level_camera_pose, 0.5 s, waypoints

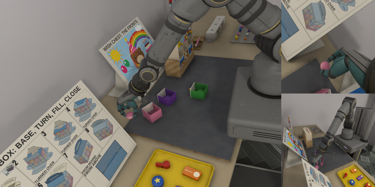R -161 610 677, 0 100 0, -98 0 22, 15, tips 13 20 105, 13 58 105, 5 37 55. Base. Camera 677, -12 61 79, 98 19 0
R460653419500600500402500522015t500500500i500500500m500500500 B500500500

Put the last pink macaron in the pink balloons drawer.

R464646421500600500414500551000t500508498i501492498
